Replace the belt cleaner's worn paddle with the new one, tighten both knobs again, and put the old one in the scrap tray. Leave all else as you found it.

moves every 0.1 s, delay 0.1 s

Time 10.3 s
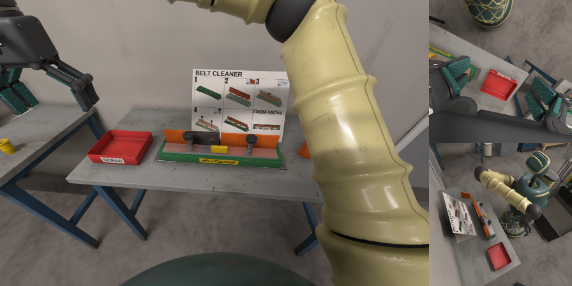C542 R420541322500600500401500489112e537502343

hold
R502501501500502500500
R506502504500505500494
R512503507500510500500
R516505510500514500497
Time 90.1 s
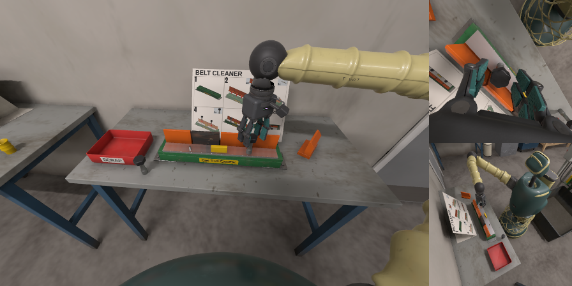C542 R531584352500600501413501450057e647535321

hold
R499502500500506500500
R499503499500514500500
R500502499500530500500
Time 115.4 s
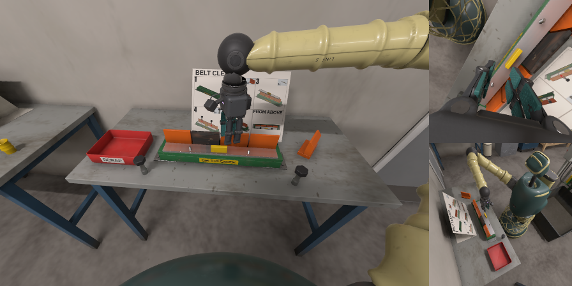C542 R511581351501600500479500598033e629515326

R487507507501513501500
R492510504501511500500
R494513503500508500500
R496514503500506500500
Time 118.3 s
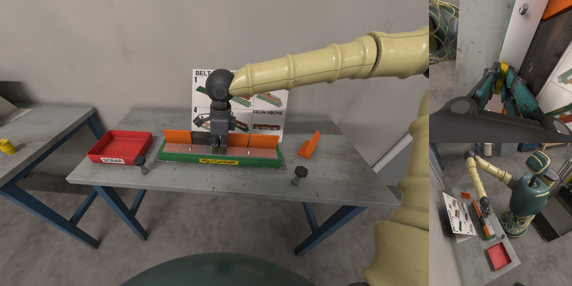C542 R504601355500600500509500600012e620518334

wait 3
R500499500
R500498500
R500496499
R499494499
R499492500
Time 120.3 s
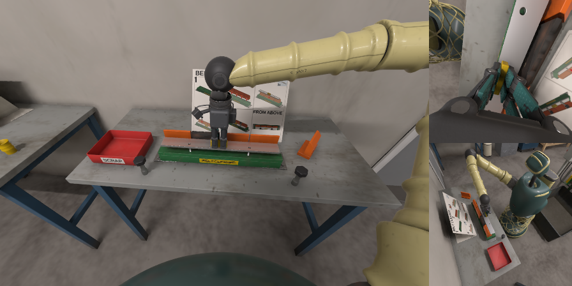C542 R504593355500600500509500600012e620515332

R498498486
R498498481
R497498478
R497498478e499498499
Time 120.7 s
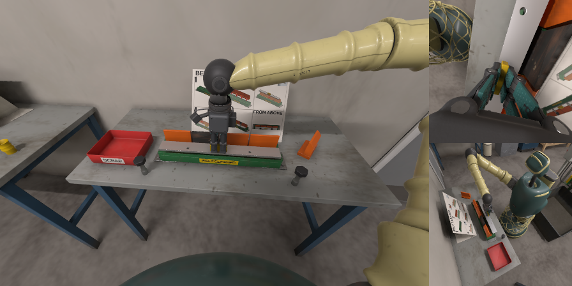C542 R503593348500600500509500600012e620513331

R497500478
R499502480
R500506485
R500511492
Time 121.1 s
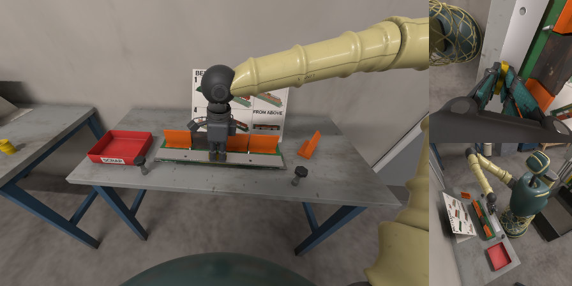C542 R502594339500600500509500600012e620512331

R500518497
R501521500
R501521500
R500520500
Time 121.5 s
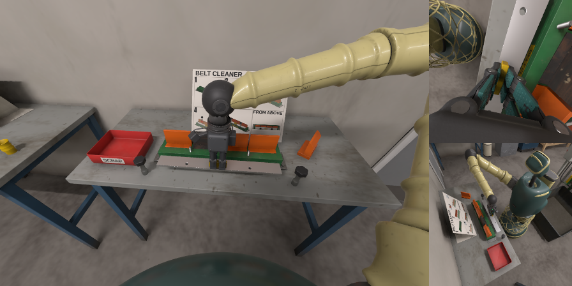C542 R503604338500600500509500600012e619515333

R500519499
R499516499
R499512499
R499508500
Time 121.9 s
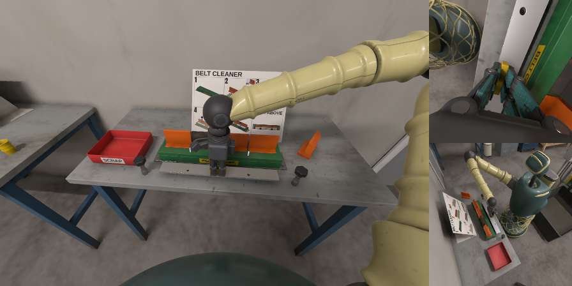C542 R503612338500600500509500600012e617518336

R500505500
R500503500
R500502500
R499501499
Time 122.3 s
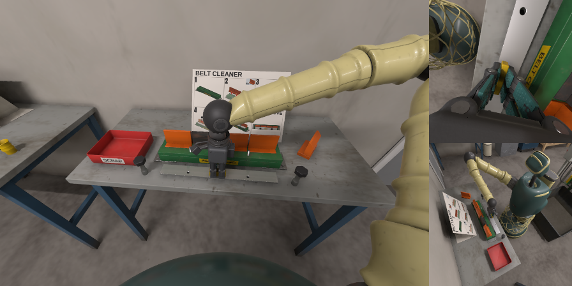C542 R503614338500600500509500600012e617518337

hold
hold
R500498500
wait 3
R500500500500500500515
R500500500500500500505
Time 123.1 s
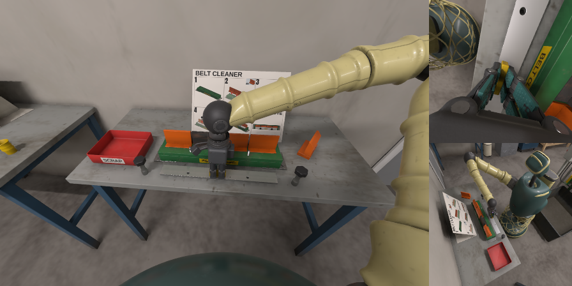C542 R502614338500600500509500600012e617519337

hold
hold
R499501500500500499517
hold
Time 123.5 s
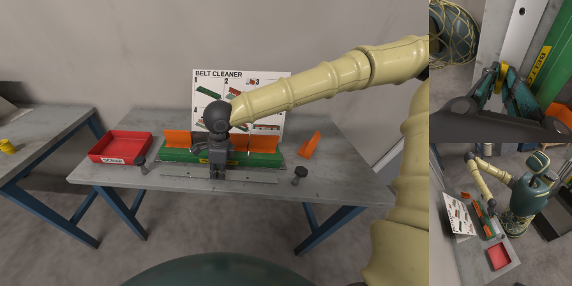C542 R502614338500600500509500600018e617518337

hold
hold
R500498499
R500493499
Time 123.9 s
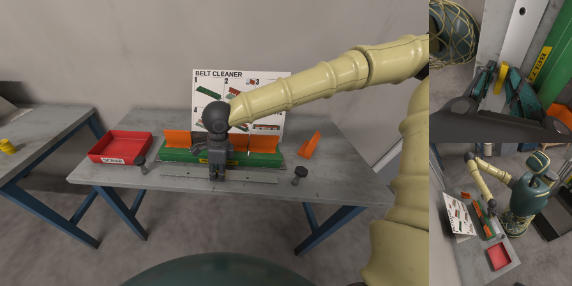C542 R502615338501600500509500600033e616518337

R500487499
R500479499
R499475499e507494491
R499478500
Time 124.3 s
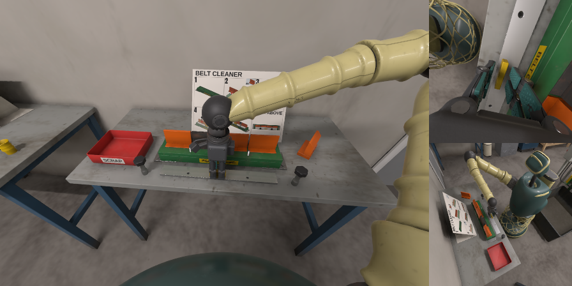C542 R502609338500600500509500600033e617516335

R499483500
R499491500
hold
R500500500
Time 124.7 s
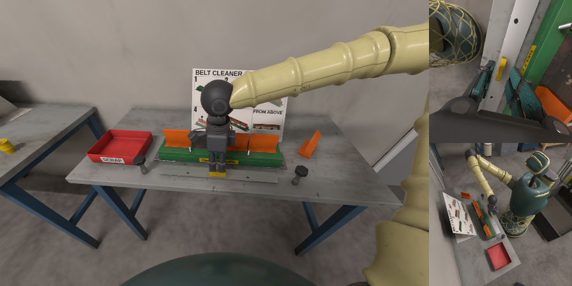C542 R502601338500600500509500600033e619513333

hold
hold
hold
R499497502
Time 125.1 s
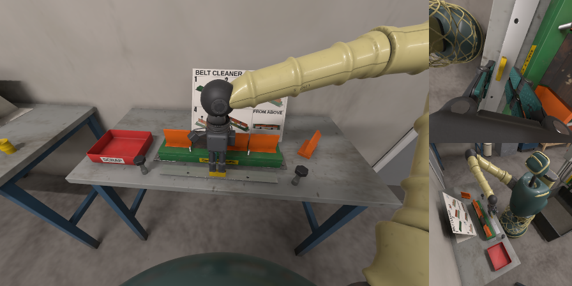C542 R502601338501600500509500600033e619513333

R498492504500500500505
R496484507
R494477510500500500506
R493472511
